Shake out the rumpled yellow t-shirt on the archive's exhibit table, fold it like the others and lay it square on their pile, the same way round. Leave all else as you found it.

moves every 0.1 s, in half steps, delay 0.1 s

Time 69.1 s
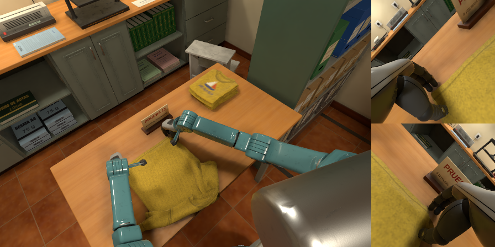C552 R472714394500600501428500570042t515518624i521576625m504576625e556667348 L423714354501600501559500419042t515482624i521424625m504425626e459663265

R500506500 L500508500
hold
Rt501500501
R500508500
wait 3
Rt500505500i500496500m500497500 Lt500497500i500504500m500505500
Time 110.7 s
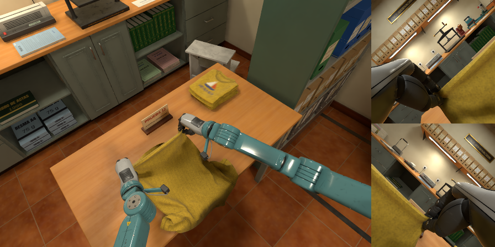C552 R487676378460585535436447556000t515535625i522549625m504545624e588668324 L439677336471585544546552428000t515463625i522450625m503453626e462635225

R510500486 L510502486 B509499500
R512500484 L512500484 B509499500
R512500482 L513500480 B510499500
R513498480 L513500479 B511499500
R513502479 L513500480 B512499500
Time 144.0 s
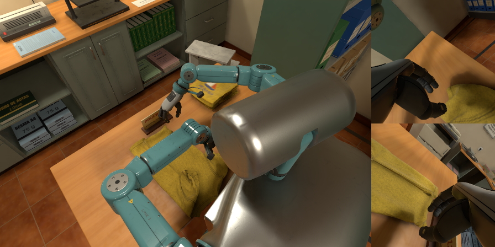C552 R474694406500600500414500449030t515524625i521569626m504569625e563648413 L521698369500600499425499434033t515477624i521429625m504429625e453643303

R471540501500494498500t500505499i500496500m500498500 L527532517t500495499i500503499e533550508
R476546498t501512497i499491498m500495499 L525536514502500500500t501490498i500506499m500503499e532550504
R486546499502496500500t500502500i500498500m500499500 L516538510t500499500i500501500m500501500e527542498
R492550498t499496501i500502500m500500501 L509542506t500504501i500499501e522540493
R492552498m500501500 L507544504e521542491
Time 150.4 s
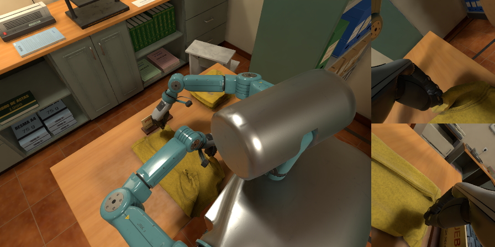C552 R462702402500600500416500446000t514544625i522552626m504549625e551651408 L514697362500600500424500435000t514462625i522452625m506452625e448653293

R485480486t501504498i499496498m500500499 L474472473
R487482487t502514495i498490496m500497498 L472472473
R486486488t503520492i498486494m500495497 L475478477
R487488493t504524489i498483492m500493497 L482484481
R491492496t503517493i499486494m501495498 L489490487
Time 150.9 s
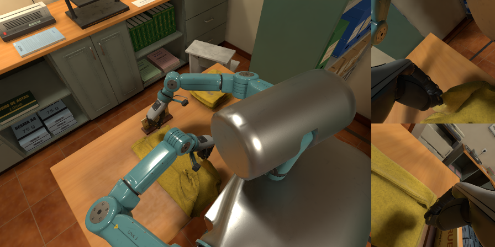C552 R458698399500600500416500446000t514547623i521551626m504549624e548649407 L508691355500600500424500435000t514462625i522452625m506452625e442650287

R495496497t503513494i499488495m501497498 L492492492
Rt503510496i498491496m501498499 L495496495
Rt502513495i497490496m500497498
Rt503517492i497487494m500495497
Rt503517493
Rt503514494i498488495m501496498
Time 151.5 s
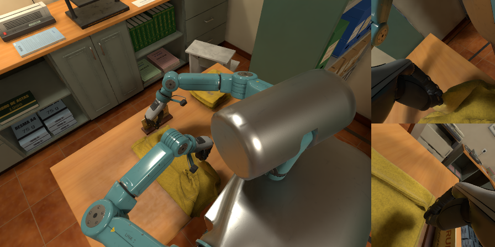C552 R458697399500600500416500446000t514547623i523550625m504549624e547649407 L507690354500600500424500435000t514462625i522452625m506452625e441649286

Rt503515494i497488495m501496498
Rt503515493
Rt503515494
Rt503513494i498488495
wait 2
Rt503515494i498487494
Rt503516493i498486494m500495498
Rt504517493
Rt504516493
Rt504512495i499489495m501496498
Rt503510496i500490496m501497498
Rt504511496i500489496
Rt504515494i499487495m501496498
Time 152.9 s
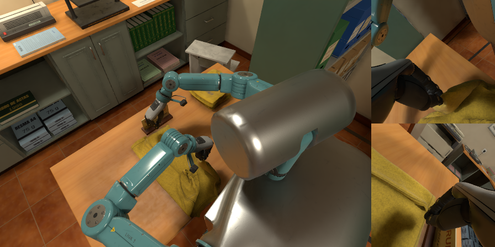C552 R458697399500600500416500446000t514547623i522551626m504549625e547649407 L507690354500600500424500435000t514462625i522452625m506452625e441649286

hold
Rt503510496i498490496m501497499
Rt503509496i498491496m500497498
hold
Rt503512495i498489495m500496498
Rt504518492i499484493m501494497
Rt504520491
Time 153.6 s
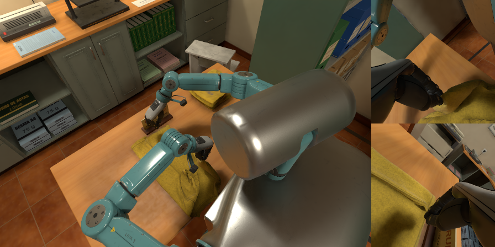C552 R458697399500600500416500446000t513547623i521551626m504549625e547649407 L507690354500600500424500435000t514462625i522452625m506452625e441649286

Rt505519492
Rt505518492i503484493
Rt505517493i503484494m500494497
Rt504516493i502485494
Rt504516493i500485494
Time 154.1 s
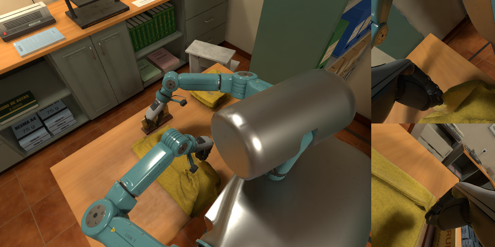C552 R458697399500600500416500446000t513548623i521552626m504550625e547649407 L507690354500600500424500435000t514462625i522452625m506452625e441649286

Rt503511495i499489495m501496497
Rt503511496m501496498
Rt503512495i497490495
Rt504518492i497485493m501493497
Rt504517492m501493496
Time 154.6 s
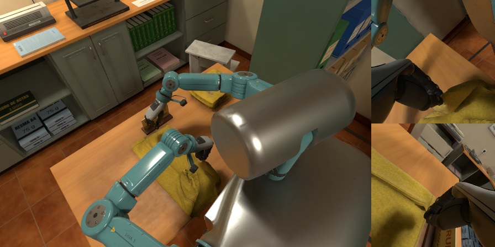C552 R458697399500600500416500446000t514549623i523550625m505550625e547649407 L507690354500600500424500435000t514462625i522452625m506452625e441649286

hold
Rt503515493i497487494m500494496
Rt503516492i496486494
Rt503517492m500493497
Rm501493497
Rt504514494i499486494m501494497
Rt504510496i501488495m501495497
hold
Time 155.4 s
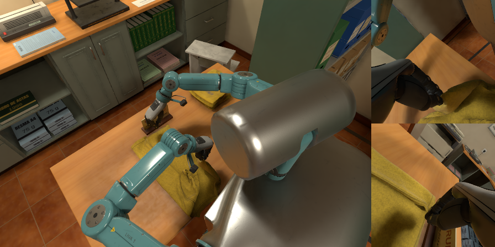C552 R458697399500600500416500446000t512549622i519552626m503550625e547649407 L507690354500600500424500435000t514462625i522452625m506452625e441649286

hold
Rt504513494i498488494m501495497
Ri497488495m501494497
Rt504515493i497487494
Rt505517492i498485493m501493496
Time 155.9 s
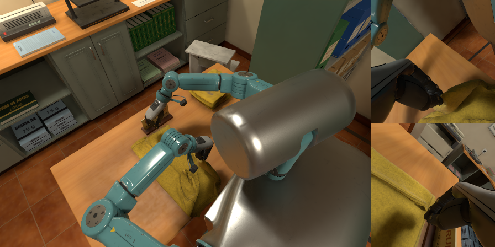C552 R458697399500600500416500446000t512549622i519552626m503550625e547649407 L507690354500600500424500435000t514462625i522452625m506452625e441649286

Rt505514494i500485494m501494497
hold
Ri497488495
Rt504510496i499490495m501495497
Rt504509496i499490495
Rt504510496
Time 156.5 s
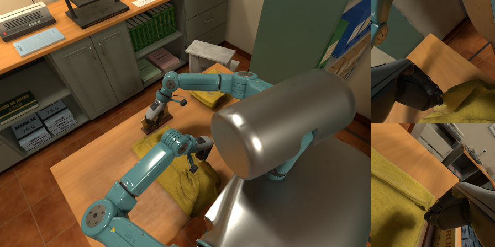C552 R458697399500600500416500446000t513549622i521550625m504551625e547649407 L507690354500600500424500435000t514462625i522452625m506452625e441649286

Rt504516493i498486494m501492496
Rt505519491i498483493
Rt505517492i499484493
Rt504509496i499490496m501494497
Rt503506498i499494497m501495498
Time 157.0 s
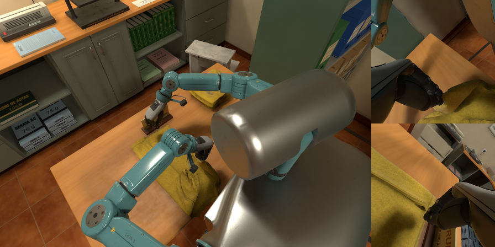C552 R458697399500600500416500446000t512550622i521548625m503551626e547649407 L507690354500600500424500435000t514462625i522452625m506452625e441649286

Rt504508497i500493497m501495497
Rt504509496i499492496m501494497
Rt504510496i498491496
Rt504511495i498490496m501493497
Rt504514494i498488495m501493496
Rt504512495i499489495
Rt504508496i499492496m501494497
hold
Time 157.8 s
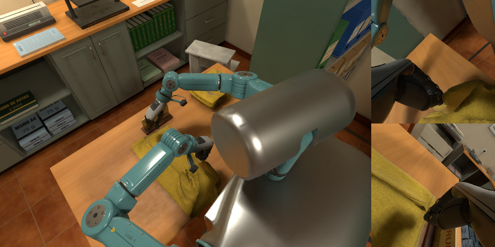C552 R458697399500600500416500446000t513550622i522548625m504551625e547649407 L507690354500600500424500435000t514462625i522452625m506452625e441649286

Rt504512495i498490496m501493497
Rt505518491i498486493m501491495
hold
Rt503511496i498491496m500494497
Rt505515494i499489495m501492496
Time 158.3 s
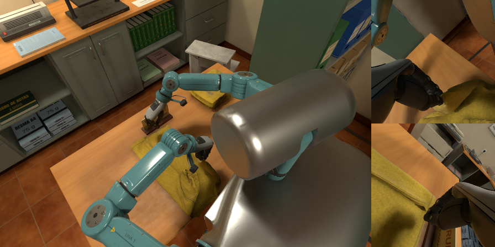C552 R458697399500600500416500446000t512550622i520547624m504552626e547649407 L507690354500600500424500435000t514462625i522452625m506452625e441649286

Rt505515494
Rt504508497i499493497m501494497
Rt506507497i502493497
Ri502494497
Ri500493497
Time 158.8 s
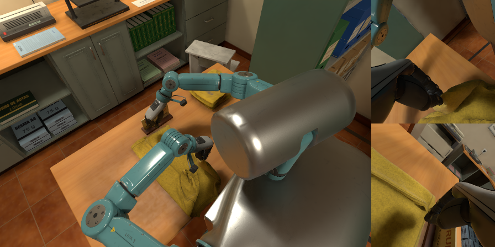C552 R458697399500600500416500446000t512550622i521547624m504553627e547649407 L507690354500600500424500435000t514462625i522452625m506452625e441649286

Rt505512494i499491495m501491495
Rt505515493i498489495m501490495
hold
Rt505518491i498488494m501489494
Rt506515493i500490495m501490495
Rt506513494m501490495
Rt506514494
Rt506515493i500490495
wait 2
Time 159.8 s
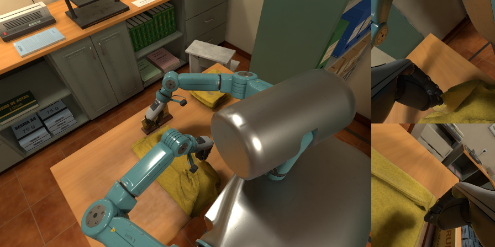C552 R458697399500600500416500446000t512551622i521545623m504553626e547649407 L507690354500600500424500435000t514462625i522452625m506452625e441649286

hold
hold
Ri498491496
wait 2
Rt506513495i501491496m501490495
Rt507512495m501490495
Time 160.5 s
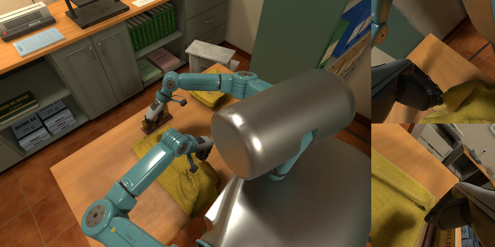C552 R458697399500600500416500446000t510550622i519546624m504554627e547649407 L507690354500600500424500435000t514462625i522452625m506452625e441649286

Rt506511495i501492496
Rt505509496i499494497m501492495
Rt504510495i498494497m501491495
Rt505514494i498492496m501490495
Rt505517492i498490495m501489495
hold
Rt505514494i498491496m501490495
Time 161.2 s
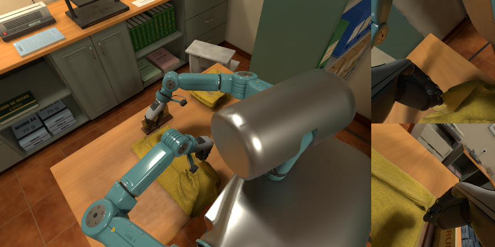C552 R458697399500600500416500446000t510551621i519546623m504554627e547649407 L507690354500600500424500435000t514462625i522452625m506452625e441649286

Rt507512494i501492496
Rt507510496i501493497m500489494
hold
Rt506515494i499491496m500488494
Rt506513495i500492497m502490495
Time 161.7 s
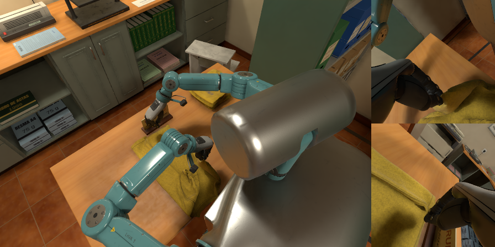C552 R458697399500600500416500446000t510550622i519545623m503554627e547649407 L507690354500600500424500435000t514462625i522452625m506452625e441649286

Rt507510496i501494497m502491495
Rt506504499i502498499m502493496
Rt505501500i500499500m500494497
Rt504498501i500502500m500495497
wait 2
Rt504501500i500500499
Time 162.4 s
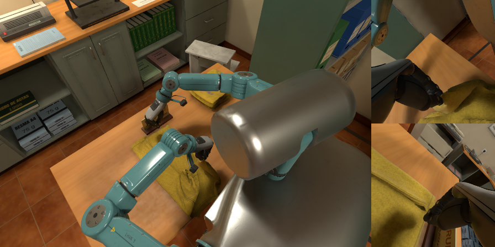C552 R458697399500600500416500446000t511549622i521545624m503553627e547649407 L507690354500600500424500435000t514462625i522452625m506452625e441649286

Rt504502499m501495497
hold
Rt505503499i499499499m501494497
Rt505508497i499496498m501492496
Rt505509497i499495498
Rt505508497i500496498
Rt505507498i500497498m501493496
Rt505505499i500498499m501493497
hold
Rt505504499i499499499m501494497
Rt504500500i500502500m501495497
hold
Rt504502500i500501500
Rt505506499i499498499m500493497
Rt505506498m500493496
Rt504501500i500501500m500495497
Rt504496501i501504501m501497498
Rt505500500i500501500m501495497
Rt505503499i500500499
R501500502t505504499
R505502503t504495502i500508502m500503499
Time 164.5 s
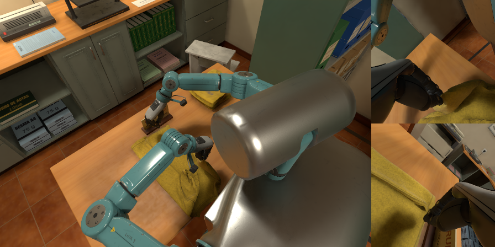C552 R458697399500600500416500446000t511548622i521545624m503553627e547649407 L507690354500600500424500435000t514462625i522452625m506452625e441649286

R509506506t504481503i502523504m500511500
R517508514t504475503i502531503m500519500
R524510520t504471502i501526502m500519499
R526516521498500500500t502482500i499516498m501513498
R524522518i499507498m501507499
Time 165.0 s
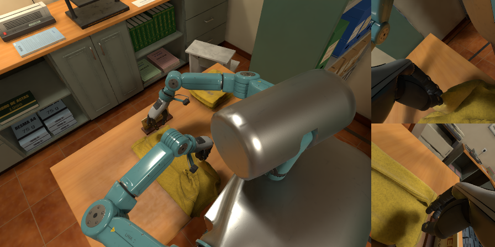C552 R462699402500600500416500446033t515524625i522571627m503572626e552650408 L507690354500600500424500435000t514462625i522452625m506452625e441649286

R521526515t500496500
R516526512m500501500
R514528512
R510532511e506504499
R507536506
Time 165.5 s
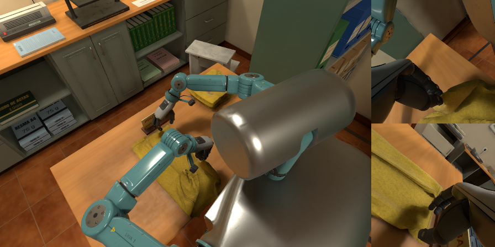C552 R466706405500600499416500446044t515517624i521576626m504576625e555653409 L507690354500600500424500435000t514462625i522452625m506452625e441649286

R504534501
R500526498
R500516500
hold
R500502500
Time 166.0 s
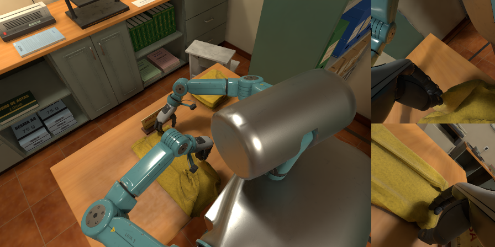C552 R467713406500600499416500446044t515517624i521576626m504576625e555655407 L507690354500600500424500435000t514462625i522452625m506452625e441649286

hold
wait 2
R500502500
R500504500
R500506500
R500508500
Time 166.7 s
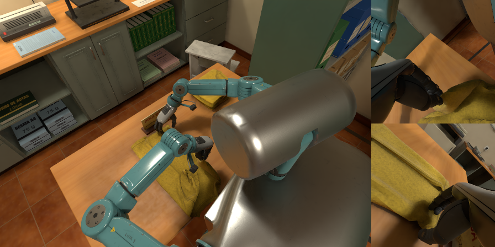C552 R467713406500600500416500446044t515517624i521576626m504576625e554655407 L507690354500600500424500435000t514462625i522452625m506452625e441649286

R500508500
R500508500
R500508500
R500508500
Rm500501501
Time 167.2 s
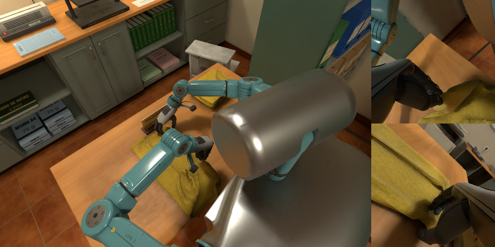C552 R467714406500600499416499446043t515517624i521576626m504576625e554656407 L507690354500600500424500435000t514462625i522452625m506452625e441649286

Ri500500499
R502508500
hold
Ri500501500m500502501
Rt500504500i500498501m500498501
Rt500506500i500496501m500496501
hold
Rt500505500i500494500m500495500
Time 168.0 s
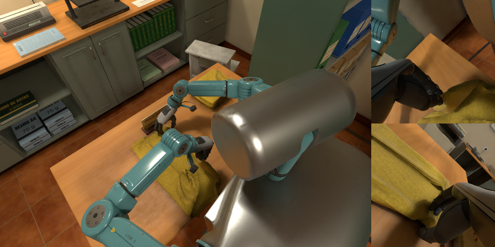C552 R467714406499600499416499446036t515522625i521573626m504573625e554656407 L507690354500600500424500435000t514462625i522452625m506452625e441649286

Rt500505500i500494500m500495500
Ri500494500m500495500
Rt500505500i500494500m500496501
Rt500505500i500493500m500496501
Rt500505500i500493500m500495500
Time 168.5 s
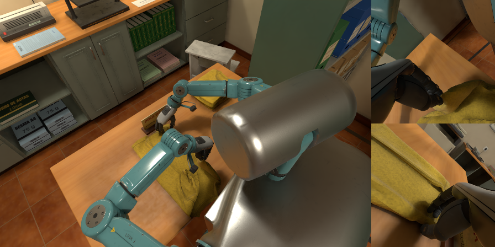C552 R467714406499600499416499446023t515528625i521566626m504566625e554656407 L507690354500600500424500435000t514462625i522452625m506452625e441649286

R504508501t500505500i500493500m500495500
Rt500505500i500492499m500495500
Rt500505500i500492499m500495500
Rt500505500i500492499m500495500
Rt500506499m500495500
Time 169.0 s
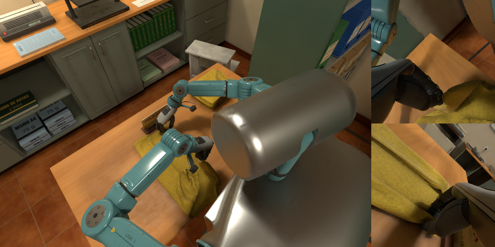C552 R467714406499600499416499446008t515534625i522557626m504558625e554656407 L507690354500600500424500435000t514462625i522452625m506452625e441649286

Rt500506499i500493499m500496500
Rt500506499i500493499m500496500
Ri499498499m500496500
Rt500501499m500495500
Ri499500499m500495500
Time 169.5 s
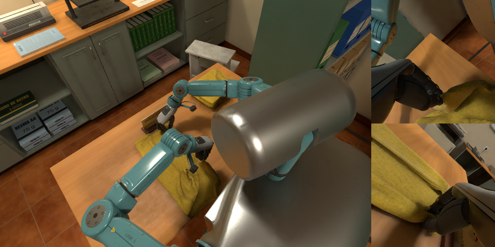C552 R467714406500600499416499446003t515536625i521554626m504554625e554656407 L507690354500600500424500435000t514462625i522452625m506452625e441649286

Rt500509497i500494498m500498499
Rt502521493i499487495m500496497
Rt503531488i498481492m500493496
Rt504532485i498480490m500492495
R502510500
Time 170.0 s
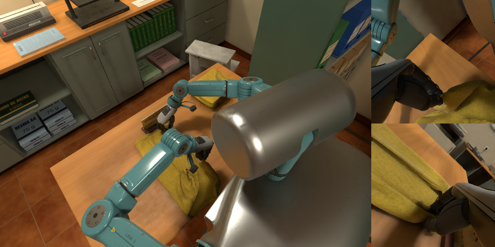C552 R467714406500600499416500446000t515537625i522552625m503553625e554656407 L507690354500600500424500435000t514462625i522452625m506452625e441649286

Ri496481491m501491495
R502508500
Rt504531486
hold
R502508500
hold
R502508500500500498500
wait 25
R500500500
R502498499
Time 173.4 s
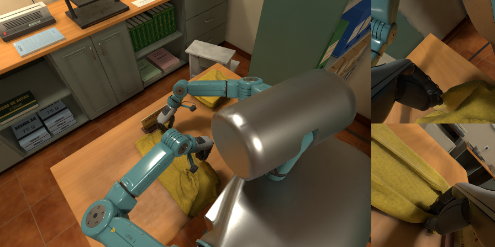C552 R467714406500600500416500446000t515538625i522552626m503553625e554656407 L507690354500600500424500435000t514462625i522452625m506452625e441649286

R500490498
R500482500
R498476501
R496474499502500500500
R494472499
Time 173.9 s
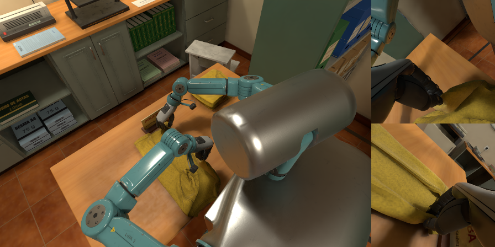C552 R467710405500600500416501446000t515538625i522552626m503553625e555654408 L507690354500600500424500435000t514462625i522452625m506452625e441649286

R492470498
R491472494
R490474491
R488478489
R488480489
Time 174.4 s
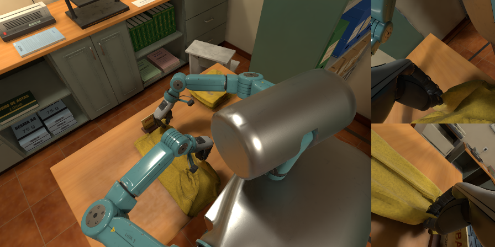C552 R464703404500600501416501446000t515538625i522552626m503553625e553651409 L507690354500600500424500435000t514462625i522452625m506452625e441649286

R490486491
R493492494
hold
R498500500
hold
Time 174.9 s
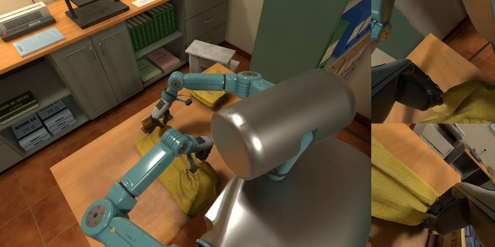C552 R463701403500600501416501446000t515538625i522552626m503553625e552651408 L507690354500600500424500435000t514462625i522452625m506452625e441649286

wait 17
R498500500 L499500498
R497498497 L495502495
R495498497 L490504489
R495498495 L487506487
R493500494 L484508482
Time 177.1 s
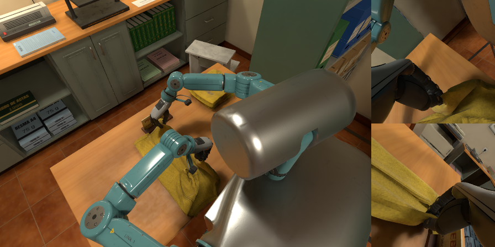C552 R462701402500600501416501446000t515538625i522552626m503553625e551651408 L506690353500600500424500435000t514462625i522452625m506452625e440650283

R494500492 L483512477
R494498492498500500500 L479514476
R494498492 L477512476
R493500494 L478512478
R493504494 L480514481
